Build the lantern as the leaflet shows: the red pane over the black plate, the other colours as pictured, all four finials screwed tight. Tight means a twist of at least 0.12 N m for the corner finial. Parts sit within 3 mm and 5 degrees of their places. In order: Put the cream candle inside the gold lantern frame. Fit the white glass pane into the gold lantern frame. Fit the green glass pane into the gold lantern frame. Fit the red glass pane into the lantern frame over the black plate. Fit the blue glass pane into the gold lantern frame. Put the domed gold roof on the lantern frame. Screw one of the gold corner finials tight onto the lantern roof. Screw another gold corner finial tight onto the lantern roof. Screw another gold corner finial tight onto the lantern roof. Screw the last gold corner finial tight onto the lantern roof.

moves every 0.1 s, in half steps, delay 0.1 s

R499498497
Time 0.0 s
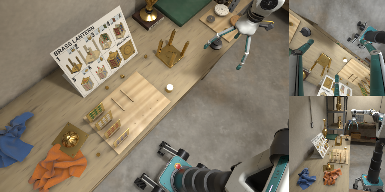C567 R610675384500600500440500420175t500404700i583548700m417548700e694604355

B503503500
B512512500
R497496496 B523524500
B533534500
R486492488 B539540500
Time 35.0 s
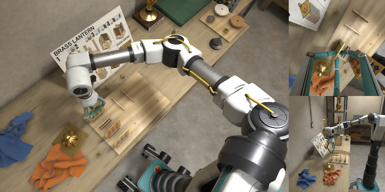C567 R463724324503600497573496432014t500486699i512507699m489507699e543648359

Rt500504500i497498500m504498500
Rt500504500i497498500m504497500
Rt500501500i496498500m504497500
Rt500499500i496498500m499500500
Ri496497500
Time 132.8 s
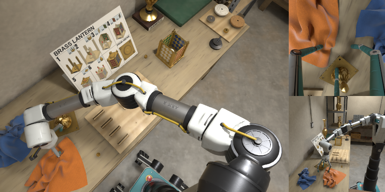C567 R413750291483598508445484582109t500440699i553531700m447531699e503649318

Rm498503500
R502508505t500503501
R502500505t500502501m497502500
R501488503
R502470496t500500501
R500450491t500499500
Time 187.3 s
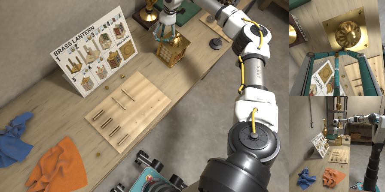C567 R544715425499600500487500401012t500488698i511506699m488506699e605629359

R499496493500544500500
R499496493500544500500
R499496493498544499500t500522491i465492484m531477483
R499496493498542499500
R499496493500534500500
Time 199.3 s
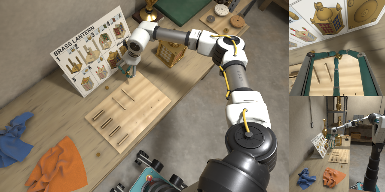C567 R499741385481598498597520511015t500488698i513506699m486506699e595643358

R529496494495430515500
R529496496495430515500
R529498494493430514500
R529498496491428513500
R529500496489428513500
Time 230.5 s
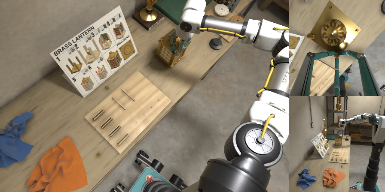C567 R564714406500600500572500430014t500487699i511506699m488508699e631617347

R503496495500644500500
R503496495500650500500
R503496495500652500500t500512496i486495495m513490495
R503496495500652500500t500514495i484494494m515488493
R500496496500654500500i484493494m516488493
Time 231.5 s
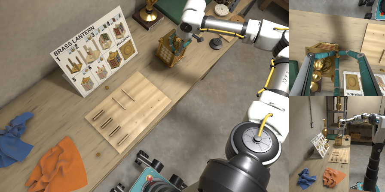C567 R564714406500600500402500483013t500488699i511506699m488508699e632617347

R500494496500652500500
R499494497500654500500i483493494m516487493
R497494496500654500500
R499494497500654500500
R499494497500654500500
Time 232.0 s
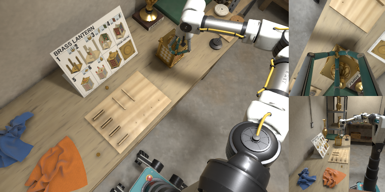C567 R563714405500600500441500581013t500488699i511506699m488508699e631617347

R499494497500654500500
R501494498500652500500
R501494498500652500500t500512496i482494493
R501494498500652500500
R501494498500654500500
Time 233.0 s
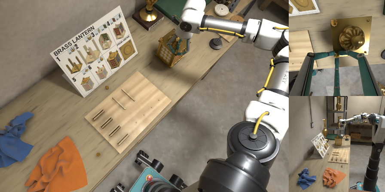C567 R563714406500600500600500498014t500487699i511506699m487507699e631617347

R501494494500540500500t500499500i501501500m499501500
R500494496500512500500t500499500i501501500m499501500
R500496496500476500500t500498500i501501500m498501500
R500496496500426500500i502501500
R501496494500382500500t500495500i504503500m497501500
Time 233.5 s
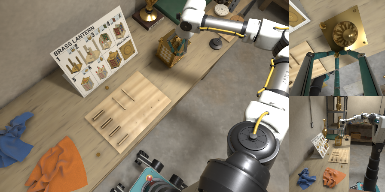C567 R563714406500600500600500495020t500484700i513508700m485509700e631616347

R501496494500358500500i504502500
R500496496500350500500m498501500
R499496497502348501500
R499498497502346501500
R502498496502346501500
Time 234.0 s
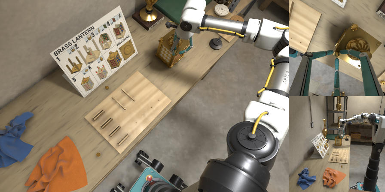C567 R563714406500600500552500585028t500480700i517510700m482510700e631616347

R502496496500346500500
R501496498501348498500e496506503
R499496497501348498500
R499498497500348500500
R500496496500346500500
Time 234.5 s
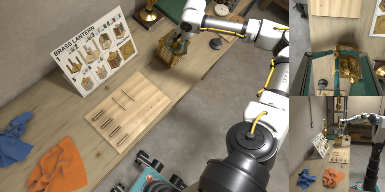C567 R563714406500600500446500584028t500480700i517510700m482510700e631616347

R502496496500346500500
R502496496500346500500
R501498498500346500500
R499498497500348500500
R499498497502348501500
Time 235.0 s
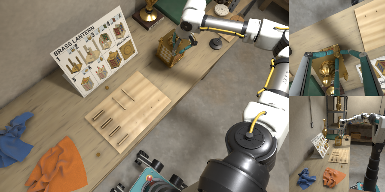C567 R564714406500600499401500487028t500480700i517510700m482510700e631616347

R500496496502348501500
R502496496502346501500
R500496496501346498500
R499496497501346498500
R499496497501346498500
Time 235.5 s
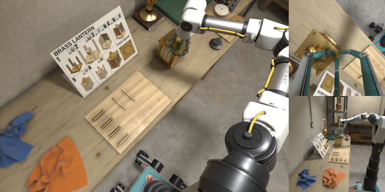C567 R564714406500600500468500405028t500480700i517510700m482510700e631616347

R501498498500348500500
R502498496500348500500
R500498496500348500500e497502501
R500496496502372501500t500506500i495497500m505497500e497502501
R500496496502416501500
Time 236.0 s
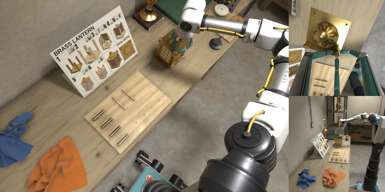C567 R564714406500600500570500428025t500481700i516509700m483510700e631616347

R501496498500458500500t500506500m505497500
Rt500501500i495497500m505497500
Rm505497500
Rt500503499i498499499m503498499
R500498496t500509497i493496497m509495496
Rt500514495i486492494m515491493
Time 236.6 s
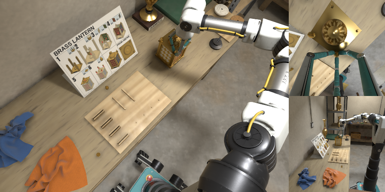C567 R564714406500600500582499442015t500485700i512507700m488507700e631616347

R500498496500508500500t500516494i483489492m519489491
R502496496500550500500t500515495m518490492
R502496496500598500500i483489492
R502496496502636501500i482490492
R502496496502650501500m517490493
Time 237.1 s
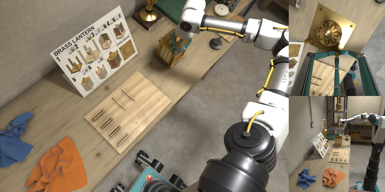C567 R563714406500600500549500413013t500486699i512506699m489506699e631616347

R502496496500652500500
R502496496500652500500
R502496496500654500500
R502496496500654500500
R502496496500654500500
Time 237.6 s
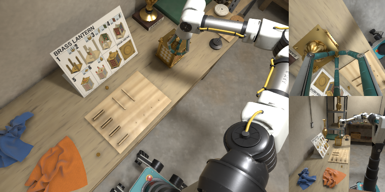C567 R563714406500600500443500418013t500487699i511507699m488506699e631616347

R502496496500654500500
R502496496500654500500
R502496496500654500500
R500496496499654502500
R500496496499654502500
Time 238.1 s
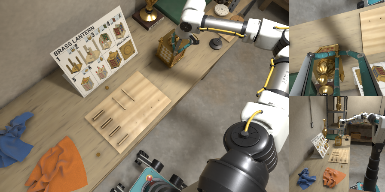C567 R564714406500600500401500516013t500487699i512507699m489507700e631616347

R500496496500652500500
R500496496500652500500
R500496496500652500500
R500496496500654500500
R500496496500654500500t500513496m518490492
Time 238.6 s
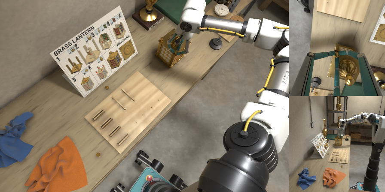C567 R564714406500600500471500596013t500487699i512507699m489507699e631616347

R500496496500654500500
R500496496500654500500
R500496496500654500500
R499496497500654500500
R499496497502652501500
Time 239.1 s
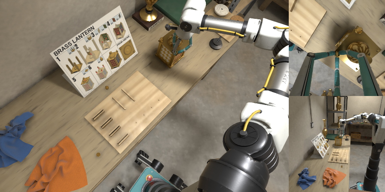C567 R564714406500600499574500567013t500487699i512507699m490507699e631616348

R499496497502652501500
R501496498500646500500t500510497i486493495m513493495
R501496498500608500500t500503499i495497498m504497498
R501496498500562500500t500499500i501500500m499500500
Rt500499500i501501500m499501500
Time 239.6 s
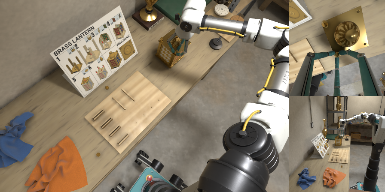C567 R563714406500600500599500483016t500486700i513507700m488508699e631616347

R502496496500496500500t500499500i501501500m499501500
R502498496500450500500t500498500i502501500m499501500
R502498496500404500500t500495500i504503500m496502500
R500498496500368500500t500495500m496502500
R499496497502352501500t500497500m496501500
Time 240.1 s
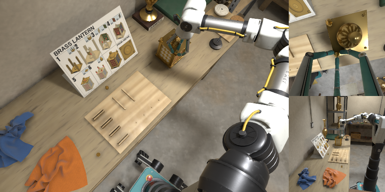C567 R564714406500600499597500524026t500480700i517510700m484510700e631616347

R499496497502348501500
R499496497502348501500
R500496496501348498500
R500498496501346498500
R502498496500346500500
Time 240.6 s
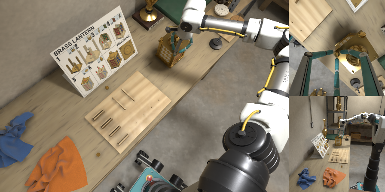C567 R564714406500600500521500598028t500479700i518510700m482510700e631615347

R501498498500346500500
R501496498500348500500
R499496497500348500500
R499496497500348500500
R500496496500346500500
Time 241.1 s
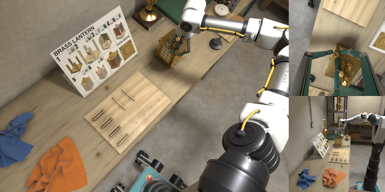C567 R563714406500600500421500562028t500479700i518510700m482510700e631615348

R500498496500346500500
R500498496500346500500
R499498497502346501500
R501496498502346501500
R501496498502348501500
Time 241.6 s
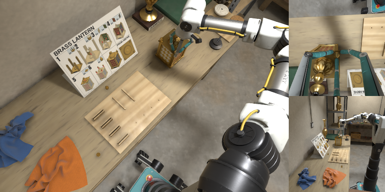C567 R563714406500600500410500455028t500479700i518510700m482510700e631615348

R502496496501348498500
R500496496501348498500
R500498496500346500500e497508501
R499496497500346500500
R501496498502346501500
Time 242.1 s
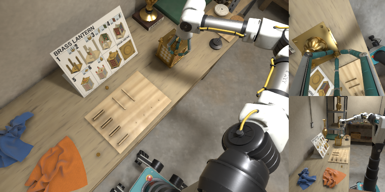C567 R564714406500600499501499400028t500479700i518510700m482510700e631616348

R501496498502348501500
R500496496502354501500t500503500i497498500m503499500
R500498496500394500500t500505500i495497500m505497500
R500498496500438500500t500505500
Rt500505500i495497500m505497500
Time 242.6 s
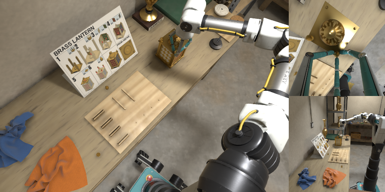C567 R564714406500600500579500439019t500484700i514508700m486508700e631615347

Rt500505500i495497500m505497500
Rt500501500i499500500m501500500
Rt500506498i493496497m507496497
Rt500511495i486492494m513492494
Rt500515494i482489492m518490492
R499496497500526500500m517490493
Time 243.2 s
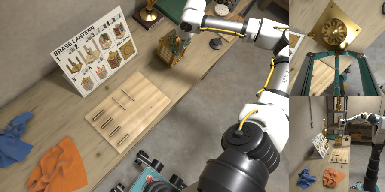C567 R564714406500600500581500441014t500486699i511507699m489507699e631615347

R501496498500574500500m516490493
R501496498500618500500
R502496496500644500500m515489493
R502496496500650500500
R502496496500652500500
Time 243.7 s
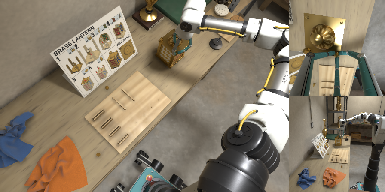C567 R563714406500600500517500402013t500486699i511507699m489507699e631615347

R502496496500654500500
R502496496500654500500
R502496496500654500500
R502496496500652500500
R502496496498652499500
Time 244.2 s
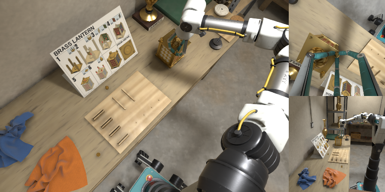C567 R563714406500600500419500441013t500487699i511507699m489507699e631615347

R502496496498654499500i484488493m516488493
R502496496498654499500
R502496496500654500500
R503496495500652500500
R503496495500652500500
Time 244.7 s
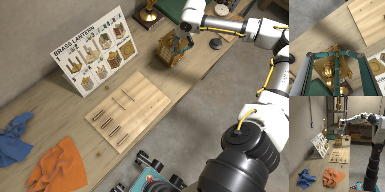C567 R563714406500600500412500548013t500487699i511507699m489507699e631615348

R501496494500652500500
R500496496500654500500
R501496494500654500500t500513496m515487493
R500496496500654500500
R500496496500654500500
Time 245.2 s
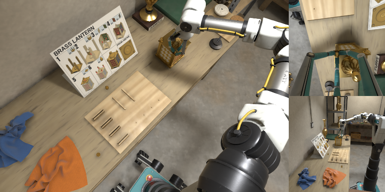C567 R564714406500600500505500600013t500487699i511507699m490507699e631615348

R500496496500652500500
R500496496500652500500
R500496496500652500500
R500496496500654500500
R500496496500654500500
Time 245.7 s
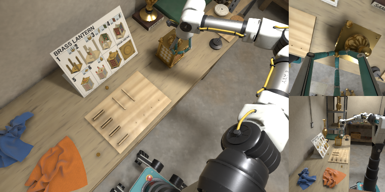C567 R564715406501600500592500540013t500486699i511506699m490507699e631615348

R500496496502628501500t500507498i492494497m507493497
R500496496502584501500t500501500i499500500m500500501
Rt500499500i501501500m499501500
R499496497t500499500i501501500m499501500
R499496497500478500500t500498499i501501499m498500499
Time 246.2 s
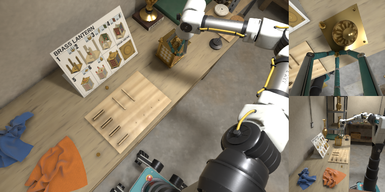C567 R564714406500600500598500482017t500484700i513508700m488508700e631615347

R499496497500432500500t500498500i502501500m497501500
R499496497500390500500t500495500i504502500m495502500
R502498496500368500500t500497500
R502498496500360500500t500498500m497501500
R502498496500358500500
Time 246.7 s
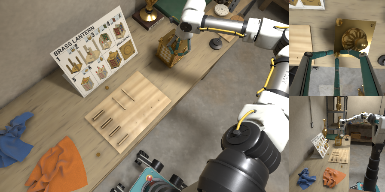C567 R564714406500600500586500550027t500480699i517510700m483510700e631615348

R499496497500358500500
R499496497500358500500
R499498497500358500500
R502498496500356500500
R502496496500356500500
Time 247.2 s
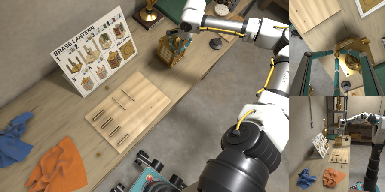C567 R564714406500600500500500600028t500480699i517510700m482510700e631615348

R502496496500358500500
R499496497502358501500
R499496497502358501500
R499496497500356500500
R500496496500358500500
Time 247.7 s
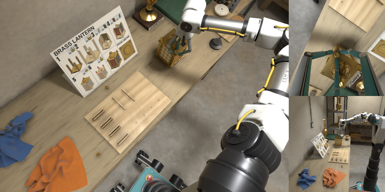C567 R564714406500600500409500541028t500480699i517510700m482510700e631614348

R500498496500358500500
R502498496500358500500
R502498496501356498500
R499498497503356499500
R499498497502380501500t500504500i495497500m504497500
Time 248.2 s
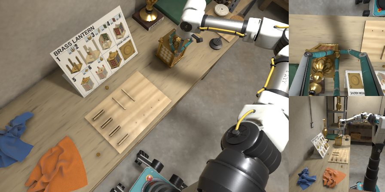C567 R564714406500600500413500450028t500480699i517510700m482510700e631615348

R499496497500422500500
R502496496500462500500t500504500i495497500m504498500
Rt500504500i495497500m505498500
Rt500504500i495497500m505498500
Rt500501500i499500499m501500499
